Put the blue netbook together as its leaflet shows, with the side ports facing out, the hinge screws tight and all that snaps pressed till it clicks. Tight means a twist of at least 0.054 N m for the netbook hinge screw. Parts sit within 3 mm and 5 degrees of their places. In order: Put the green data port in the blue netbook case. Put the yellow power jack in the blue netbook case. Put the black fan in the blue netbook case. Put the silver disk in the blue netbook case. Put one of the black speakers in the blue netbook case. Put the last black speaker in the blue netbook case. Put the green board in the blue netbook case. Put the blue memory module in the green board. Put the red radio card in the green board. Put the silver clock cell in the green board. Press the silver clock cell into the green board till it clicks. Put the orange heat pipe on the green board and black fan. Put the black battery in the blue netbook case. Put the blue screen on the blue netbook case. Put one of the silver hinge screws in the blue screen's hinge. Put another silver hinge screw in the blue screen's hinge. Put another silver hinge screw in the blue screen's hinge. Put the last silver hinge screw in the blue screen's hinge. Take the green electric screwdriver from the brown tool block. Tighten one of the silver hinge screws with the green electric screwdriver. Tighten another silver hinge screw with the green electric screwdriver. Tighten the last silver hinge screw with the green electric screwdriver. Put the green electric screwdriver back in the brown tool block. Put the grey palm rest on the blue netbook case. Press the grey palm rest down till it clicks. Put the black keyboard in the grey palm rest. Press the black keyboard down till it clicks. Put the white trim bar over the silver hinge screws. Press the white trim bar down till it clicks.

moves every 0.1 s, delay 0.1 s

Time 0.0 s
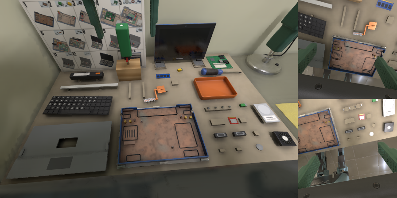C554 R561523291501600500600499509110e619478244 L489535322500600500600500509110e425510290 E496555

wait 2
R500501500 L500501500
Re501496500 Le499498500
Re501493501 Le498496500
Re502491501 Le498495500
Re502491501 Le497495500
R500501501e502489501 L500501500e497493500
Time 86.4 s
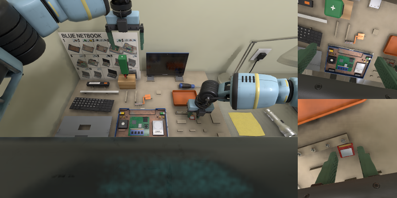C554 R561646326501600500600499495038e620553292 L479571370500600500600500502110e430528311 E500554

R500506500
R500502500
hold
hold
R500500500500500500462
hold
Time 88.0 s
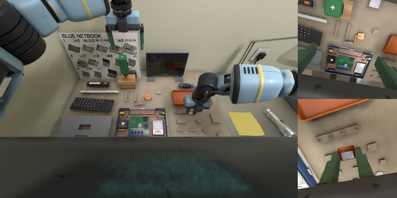C554 R553635326501600500600499497029e618548295 L479571370500600500600500501110e430528311 E500554

R448499495500498501500
R449500495e460503523
R449500495500499500500
R448500496500499500500
R448500495500498500500
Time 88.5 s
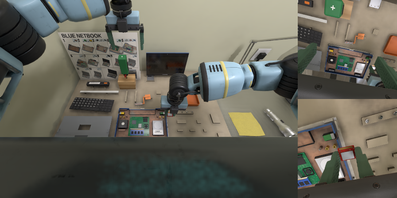C554 R525634323501600500600499499029e597550307 L479571370500600500600500502110e430528311 E500554

R448501495
R452503495500498501500
R456507495
R466510497500499500500
R481512499
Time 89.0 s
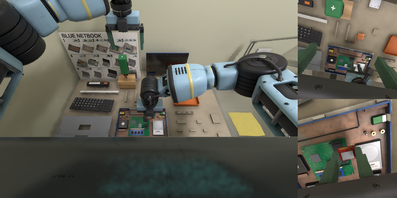C554 R500636320501600500600499502029e574555312 L479571370500600500600500502110e430528311 E500554

R493510499
hold
hold
hold
hold
R499508500501499500500
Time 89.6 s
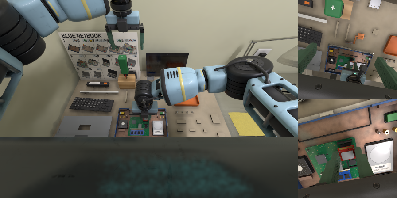C554 R497639320501600500600499502029e569558312 L479571370500600500600500502110e430528311 E500554

R499514500
R500515499
R500510500
R500505500
hold
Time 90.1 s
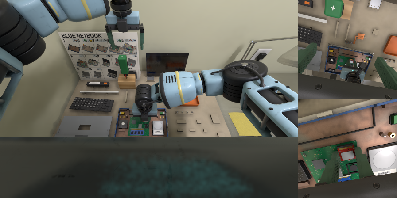C554 R497644320501600501600499503029e568561312 L479571370500600500600500502110e430528311 E500554

R500502500
R500500500
hold
hold
R500500500501500500514
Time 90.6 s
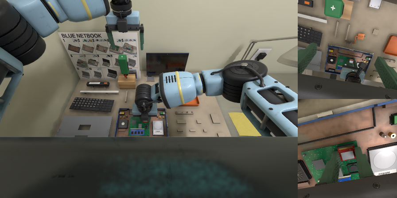C554 R497644320501600501600499503029e568561312 L479571370500600500600500502110e430528311 E500554

R500500500501500500505
hold
hold
R500498500
R500491500
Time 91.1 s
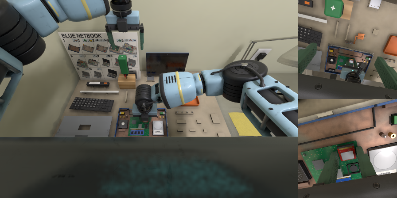C554 R497644320501600502600499503034e568561312 L479571370500600500600500502110e430528311 E500554

R502482499
R513477496
R526478492499500500500
R539486488
R548494484e546488492
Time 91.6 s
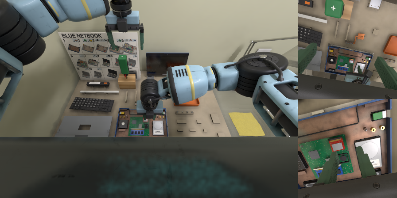C554 R504635317501600501600499503034e575555312 L479571370500600500600500502110e430528311 E500554

R552499483e548490488
R552500483e549492484
R552501483e549494481
R552501483e548494477
R553501483e548494472
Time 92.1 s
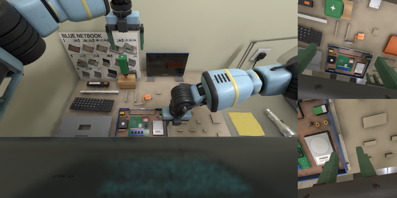C554 R532634309500600501600500503034e600550305 L479571370500600500600500502110e430528311 E500554

R552499484e546493468
R553500483e546494463
R552502482e544496459
R549504484e538497458
R543506486
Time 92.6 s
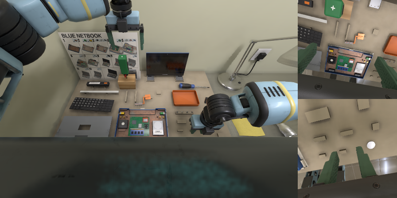C554 R560634300500600500600500503034e626547287 L479571370500600500600500502110e430528311 E500554

R530509490
R517511495
R507508498
hold
hold
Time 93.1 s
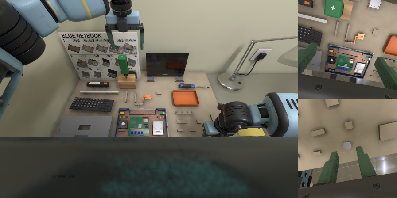C554 R571638296500600500600500503034e636548274 L479571369500600500600500502110e430528311 E500554

hold
hold
hold
R499500501
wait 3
R500506500500500500494
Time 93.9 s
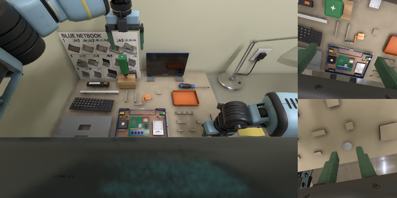C554 R571638296500600500600500503034e636548274 L479571369500600500600500502110e430528311 E500554

R500512500
R500518500499501499500
R500520500
R500517500500500500500
R501511500
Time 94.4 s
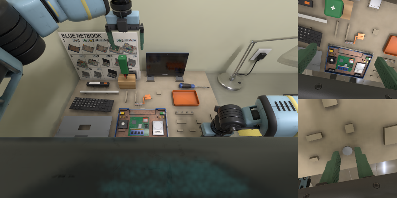C554 R571645296501600499600499502028e634551277 L479571369500600500600500502110e430528311 E500554

R501505499
R500502499
hold
hold
R500500500500500500472
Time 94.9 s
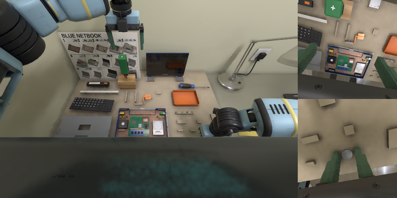C554 R571648296500600500600500502028e633552277 L479571369500600500600500502110e430528311 E500554

hold
hold
hold
R500499501
R500492501
R499483501
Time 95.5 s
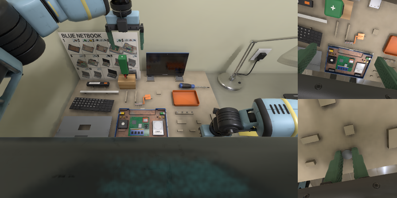C554 R571648296500600500600500502018e633552277 L479571369500600500600500502110e430528311 E500554

R496471500
R489465502
R471474506
R454488510
R445496512
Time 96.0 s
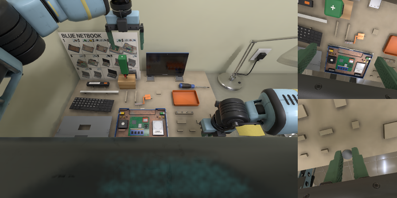C554 R565635298501600500600499502018e632548279 L479571370500600501600500502110e429528311 E500554

R444499512
R443500512e451506540
R445500511e450505534
R445500511e450506529
R445500511500500501500e450507524
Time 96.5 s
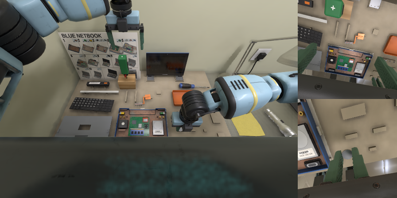C554 R536634304502600500600498503018e607551302 L479571370500600501600500501110e430527311 E500554

R445500512
R445500512
R449504510
R455508509
R470512507
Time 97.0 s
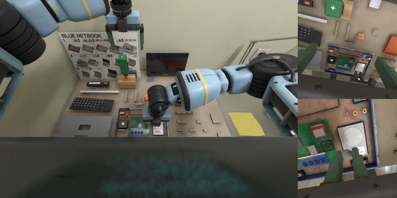C554 R507635309501600500600499503018e579555312 L479571370500600500600500502110e430528311 E500554

R485513504
R495508501
R500503500
hold
hold
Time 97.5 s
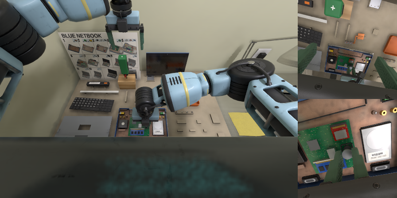C554 R498639311501600500600499503018e571559312 L479571370500600500600500502110e430528311 E500554

hold
hold
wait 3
R500506500
R500511499501500500500
R500512499
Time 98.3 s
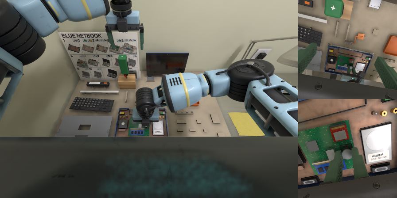C554 R498641311501600500600499503018e571560312 L479571370500600500600500502110e430528311 E500554

R500509500
R500506500
hold
hold
R500501500500500500514
R500501500500500500506
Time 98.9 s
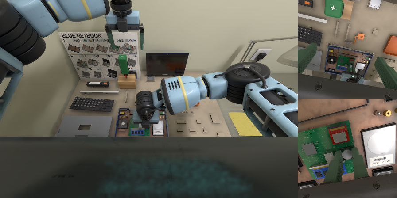C554 R498644311501600501600499503018e570562311 L479571370500600500600500502110e430528311 E500554

hold
hold
hold
hold
R502498500
R505494500
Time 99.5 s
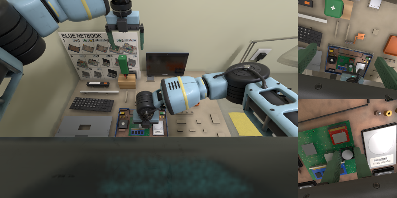C554 R498644311501600501600499503025e570562311 L479571370500600500600500502110e430528311 E500554

R508494500
R510499500
R509504500
R504507500
R501506500
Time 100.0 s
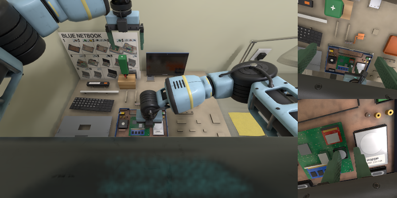C554 R502643311501600501600499503024e574561311 L479571370500600500600500502110e430528311 E500554

R501505500
hold
hold
hold
hold
R501495500500500499493
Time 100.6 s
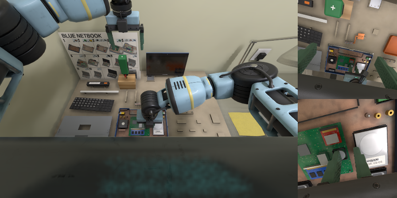C554 R502643311500600501600500503024e574561311 L479571370500600500600500502110e430528311 E500554

R500486502
R497478513501499500500
R495477525503497500500
R492485540504496500500
R489495550505496499500
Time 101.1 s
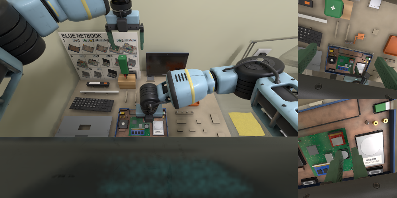C554 R501636316500600503600500505017e574557312 L479571370500600501600500502110e430527311 E500554

R488499555505496499500
R489500554505496500500
R490503551505496500500
R491506545505497500500
R493509531505497500500
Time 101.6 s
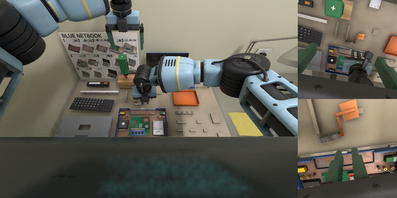C554 R495635344501599511599498512017e564556313 L479571370500600500600500502110e430528311 E500554

R497510517
R499508507
hold
hold
hold
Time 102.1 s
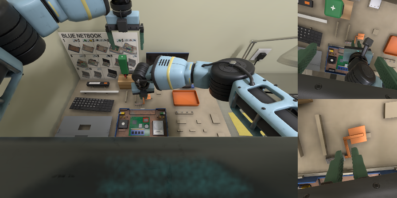C554 R493638353500599515599497515017e558559312 L479571370500600500600500502110e430528311 E500554

R500509500503499501500
R500518500505499502500
R500522500
R500517502502500502500
R500510502
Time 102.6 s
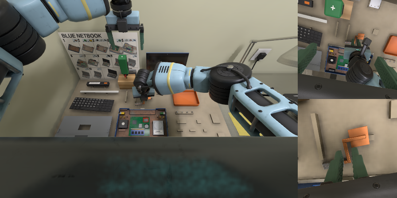C554 R493645353498598520599499516017e558562311 L479571370500600500600500502110e430528311 E500554

hold
hold
hold
R501492498
R501483496
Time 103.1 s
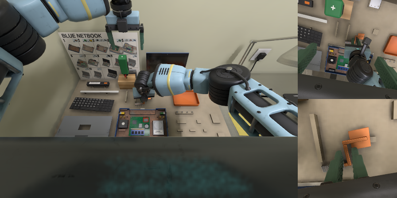C554 R493646354497598521599500516017e559563311 L479571370500600500600500502110e430528311 E500554

R499479499
R499483502
R500491502499500499500
R500496502
hold
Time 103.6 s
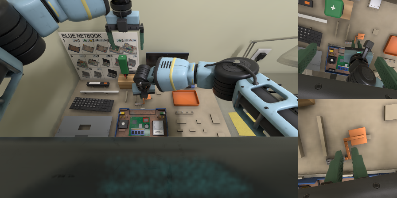C554 R493638354498598520599499516017e561559312 L479571370500600500600500502110e430528311 E500554

hold
R500509498498500500500
R500518497497500501500
R500520498497500501500
R500515501
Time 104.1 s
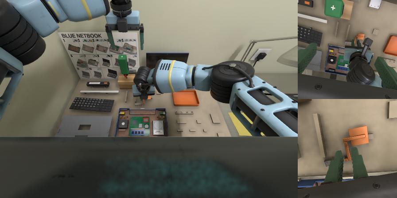C554 R493643353497598517599500516017e559561312 L479571370500600500600500502110e430528311 E500554

R500509501
hold
hold
hold
R500500500500500500483
hold
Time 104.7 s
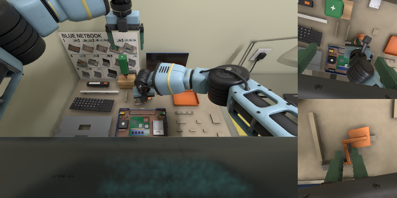C554 R493646353497599517599500516017e558564311 L479571370500600500600500502110e430528311 E500554

hold
hold
R500496500
R500489500
R499479499499500500500
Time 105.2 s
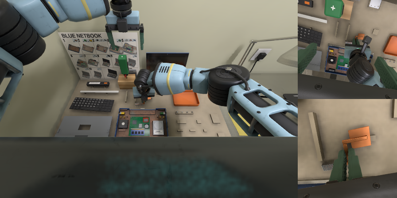C554 R493645353497599517599500516006e558563311 L479571370500600500600500502110e430528311 E500554

R498470496498501499500
R492470484497502499500
R485481467496503500500
R480492454495504500500
R479497452495504499500
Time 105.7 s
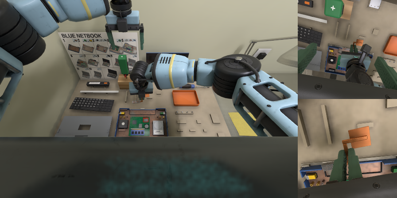C554 R489633346498599513599500513006e560556313 L479571370500600500600500502110e430528311 E500554

R477499451495503499500e485498499
R478502451496503499500
R479504453496503500500
R482508457495503500500
R487511468496503499500
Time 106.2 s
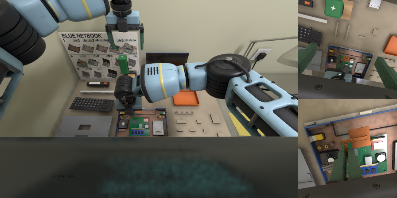C554 R479633320500600506600500507006e553557312 L479571370500600500600500502110e430528311 E500554

R492513481497502499500
R497510493498501500500
R499505498
hold
hold
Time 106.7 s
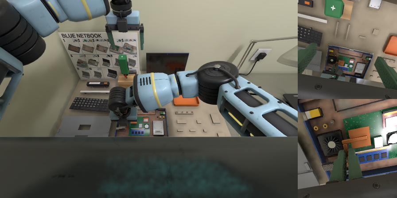C554 R475638310501600501600499503006e548561310 L479571370500600500600500502110e430528311 E500554

hold
R501506500500501500500
R501511500500501501500
R501513500
R500510501
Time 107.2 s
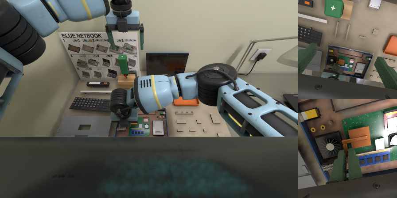C554 R475641311500600501600500502006e549562310 L479571370500600500600500502110e430528311 E500554

R500508500
R500506500
hold
hold
R500503500
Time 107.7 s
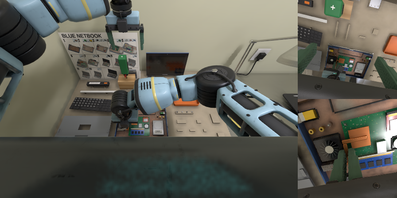C554 R475643311500600501600500502006e548564310 L479571370500600500600500502110e430528311 E500554

R500501500
hold
R500500500
hold
hold
R500500500499501500514 L490500500500500500460
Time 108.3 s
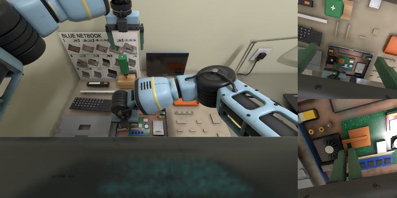C554 R475643311500600501600500502006e549564309 L479571370500600500600500502110e430528311 E500554

R500499500499501500505 L478500500500500500460
R500493500 L464501500500500500460
R501484499 L454501500500500500460
R506476493 L448500499500500500462
R513472486500499500500 L447500499
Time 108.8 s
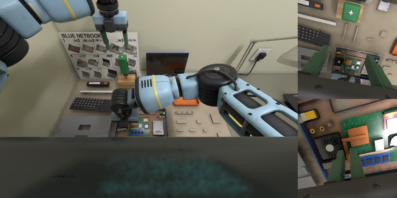C554 R476640311500600500600500502011e549562310 L465571370500600501600500502061e418528309 E500554

R523473479 L447501499
R529476474 L447501499
R532478471500500499500 L449501499
R532479470 L455500499
R532478469 L466500500
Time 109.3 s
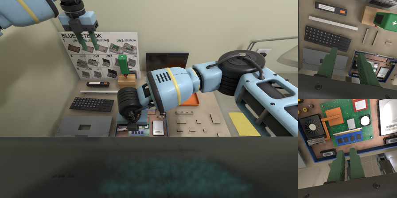C554 R488627299500600501600500502011e562553313 L437571369500600501600500501038e400530302 E500554

R532479470500499499500 L478500500
R531481473 L489500500
R527484476
R519488482
R512492488
